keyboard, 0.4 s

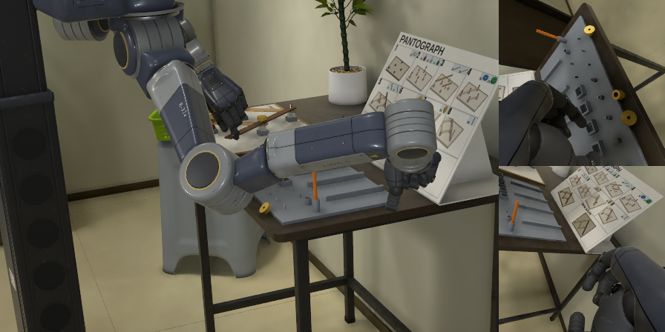R 203 495 1233, -8 95 30, 33 -26 91, 16, tips 18 25 107, 17 68 108, 6 43 74, -10 40 66, -22 39 60. L -75 519 1745, 25 92 30, -53 -13 84, 19, tips 15 -23 124, 15 -70 126, 7 -43 74, -10 -40 66, -22 -40 59. Base. Camera 629, -2 33 94, 100 6 0

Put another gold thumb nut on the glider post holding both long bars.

L> d18 f1 s95 i5 e11 l5 x1
